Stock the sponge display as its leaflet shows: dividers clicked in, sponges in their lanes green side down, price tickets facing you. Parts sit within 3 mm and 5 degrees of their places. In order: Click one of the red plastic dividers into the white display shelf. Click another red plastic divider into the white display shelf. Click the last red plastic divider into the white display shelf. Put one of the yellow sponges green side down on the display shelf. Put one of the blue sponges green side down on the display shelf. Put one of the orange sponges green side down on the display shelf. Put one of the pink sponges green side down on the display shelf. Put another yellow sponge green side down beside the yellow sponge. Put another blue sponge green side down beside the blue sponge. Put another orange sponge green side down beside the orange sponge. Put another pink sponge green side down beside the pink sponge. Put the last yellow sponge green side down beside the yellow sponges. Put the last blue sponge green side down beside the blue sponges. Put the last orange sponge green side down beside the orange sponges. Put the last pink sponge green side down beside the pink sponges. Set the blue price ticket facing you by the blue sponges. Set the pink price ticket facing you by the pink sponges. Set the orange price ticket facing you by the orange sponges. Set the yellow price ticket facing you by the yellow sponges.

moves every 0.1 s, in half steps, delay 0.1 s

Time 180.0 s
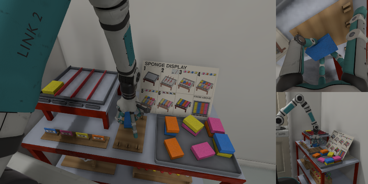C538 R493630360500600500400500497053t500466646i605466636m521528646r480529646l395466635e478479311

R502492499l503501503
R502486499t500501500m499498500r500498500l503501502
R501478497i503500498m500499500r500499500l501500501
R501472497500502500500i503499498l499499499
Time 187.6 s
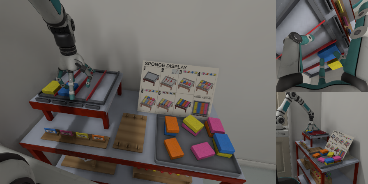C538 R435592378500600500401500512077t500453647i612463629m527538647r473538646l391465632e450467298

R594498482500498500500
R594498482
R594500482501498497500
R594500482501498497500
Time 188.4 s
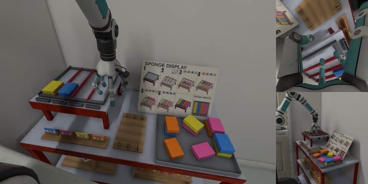C538 R475593371499600500400499509077t500453647i612463629m527538647r473538646l391465632e465464294

R591514482501498497500
R591518482501496497500
R589522481
R589528481
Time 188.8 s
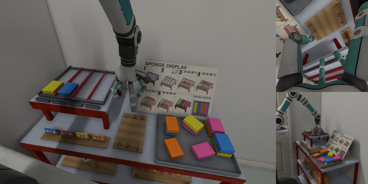C538 R497597367500600500400500507077t500453647i612463629m527538647r473538646l391465632e475467295

R587530482500498500500
R587534482
R585536483
R584538482501498497500
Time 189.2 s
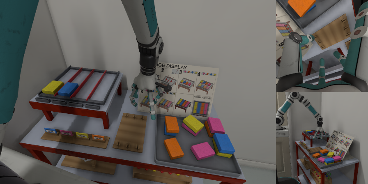C538 R516604364499600500400499506077t500453647i612463629m527538647r473538646l391465632e484472299

R581536484
R578536483502498499500
R574536484
R568534486
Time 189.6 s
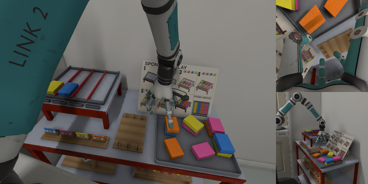C538 R531612361499600500400499505077t500453647i612463629m527538647r473538646l391465632e492476301

R559534487499498498500
R550536488
R538540491
R523540494
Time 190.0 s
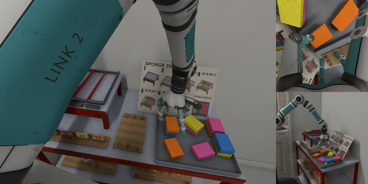C538 R545621358499600499400499503077t500453647i612463629m527538647r473538646l391465632e502485304

R512538497502500499500
R505534497
R501530497
R499522498
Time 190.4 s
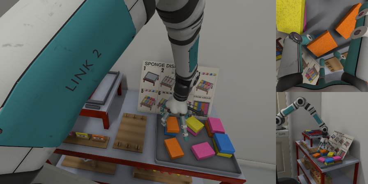C538 R548628358499600500400499503077t500453647i612463629m527538647r473538646l391465632e505489306

R499516498
R500508500
R500504500
hold
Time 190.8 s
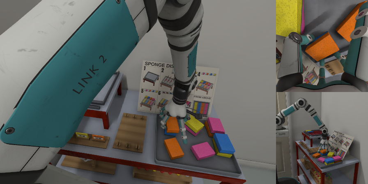C538 R548633358500600500400500503077t500453647i612463629m527538647r473538646l391465632e506492307

hold
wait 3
R496498498
hold
hold
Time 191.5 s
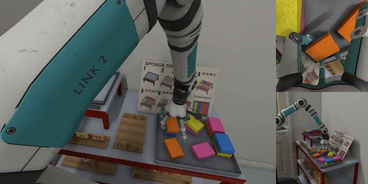C538 R548633358500600500400500503077t500453647i612463629m527538647r473538646l391465632e506492307

hold
R495500496t500503500m498498500r501498500
R491502494i499500501r502497500l497499497
Rt500501500i500500499m499499500r500499500l497498497
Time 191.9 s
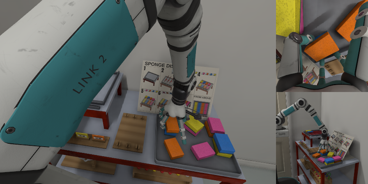C538 R547633358500600500400500503075t500454647i612463629m527537647r473537647l391465632e506492307

Rt500503500m498497500r502497500
Rt500505500m497496500r503496500
hold
Rt500505500m497496500r503496500
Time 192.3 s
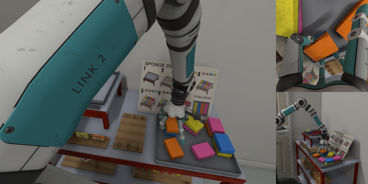C538 R547633357500600500400500503067t500459647i609464633m524534646r475534646l389463630e506492307

Rt500505500m497496500r503496500l499500499
Rt500502499i504499497m499499499r501498499
Rt500505498i501500499m498497498r503496498l502501501
R499498498t500506497i497501502m498496498r503496498l505502505
Rt500507498i494502505m497496499r503495499l507502506
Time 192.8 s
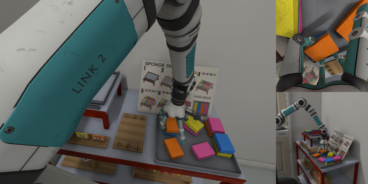C538 R547633357500600500400500503061t500461646i610464632m522531646r477531646l391464633e506492307

Ri494502505l506502505
Rt500505499i494502505l505502504
Ri494502504m498496499r503495499l504501503
Rt500505499i494502504m498496499l503501502
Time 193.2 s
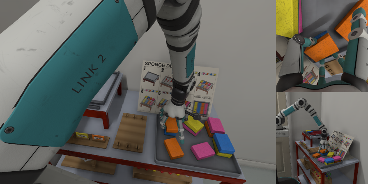C538 R546633357500600500400500503058t500463646i604466637m522531646r478531646l397466638e505492307

Ri495502504
Rt500505499i494502504m497496499
R499496498t500505499i496501502r503496499l502501501
R499492498i500500499l503501502
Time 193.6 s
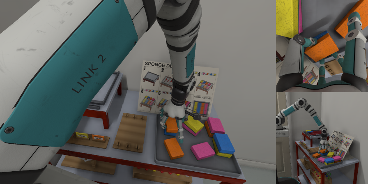C538 R546633357500600500400500503056t500464646i598468641m521529646r479530646l400467640e505492307

R501488497t500505499i500500499r503496499l503501502
R501480497i497501501l503501502
R499472498t500505498i494502503m497497499r503496498
R497464499
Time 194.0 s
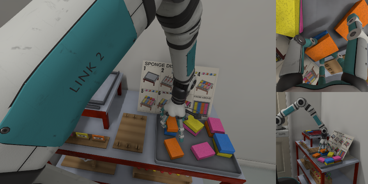C538 R547630357500600500400500503054t500465646i594469643m521528646r479529646l404469642e504489306

R493458500
R481454503
R469452504
R457450507500502500500
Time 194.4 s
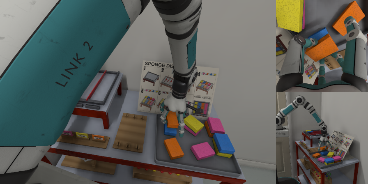C538 R545623358500600500400500504052t500466645i590471645m520528645r480528645l405469643e501485304

R448448509
R441448509t500504499m498497499r503497499
R438446508498502501500
R439446510
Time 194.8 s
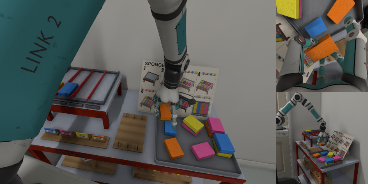C538 R532611360500600500400500505051t500467645i590471645m520528645r480528645l405469643e491475299

R439446510
R436450509501502502500m498498500r502497500l500500499
R433454511t500502500i501500499r501498500l499500499
R430460511500502500500i503499498m499499500
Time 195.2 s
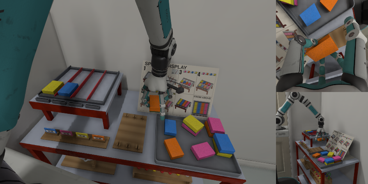C538 R521601362500600500400500506051t500467645i590471645m520527645r481528645l405469643e484469296

R429464512498502501500t500501500i506498497l499500499
R427470513t500501500i508497496r501499500l497499498
R425472514501502502500t500500501i509497495m500500501r500499500l495498496
R424478513i508497495l493497495
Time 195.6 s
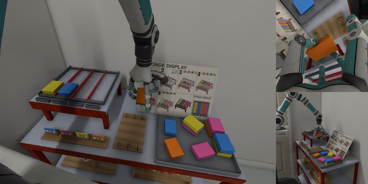C538 R503593366500600500400500507051t500466646i596468641m519527646r480528646l403469641e474465292

R423482511501502502500t500501500i508498495l493497495
R422488514i506498495m500499499r501499500l493498496
R422492514500502500500i505499496l495499496
R421496512i504499497l496499497
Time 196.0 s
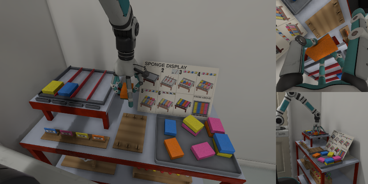C538 R486589369500600500400500509052t500466647i605466636m520528647r480528646l394465635e467463291

R421496512499502503500i504499497m500499500l497499497
R421496512499502503500
R421498512501502502500l495498495
R422498514m499500500
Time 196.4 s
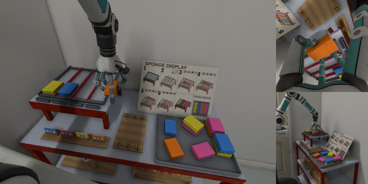C538 R469589372500600500401500510052t500466647i609465633m520527646r480528646l394465635e462463292

R422498514500502500500i501499499r500499500
R424498515l495499496
R427496513501502502500m500499500
R433496511
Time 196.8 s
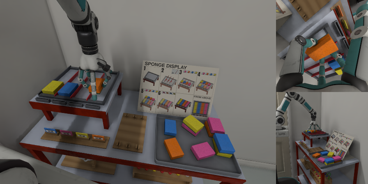C538 R452589376501600500401501512052t500466647i610464632m519528646r480528647l392465634e456465295

R441498509501502502500
R450506507
R460516505
R475524502
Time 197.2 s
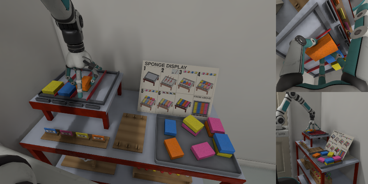C538 R440589378500600500401500513052t500466647i610464632m520528647r480528647l389464631e452466296

R490528499
R498526497
R501522497
R502514499
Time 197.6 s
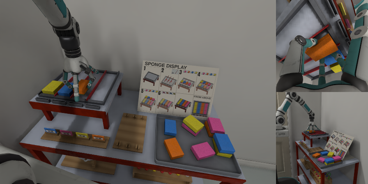C538 R437596378500600500401500513052t500466647i610464632m520528647r480528647l389464631e450469300

R501508497m499500500
R501502497
R502500496
Rm500499500
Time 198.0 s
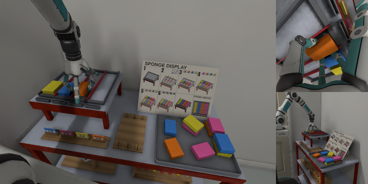C538 R436598378500600500401500513052t500466647i610464632m519528647r480528647l389464631e450469301

hold
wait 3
R503498498
hold
hold
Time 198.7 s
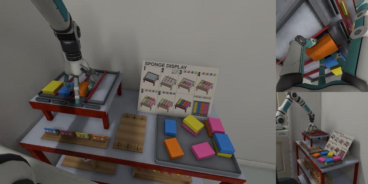C538 R437598378500600500401500513052t500466647i610464632m520528647r480528647l389464631e450469301

hold
R501498497500502500500
R499500498
R499502498
R501504497
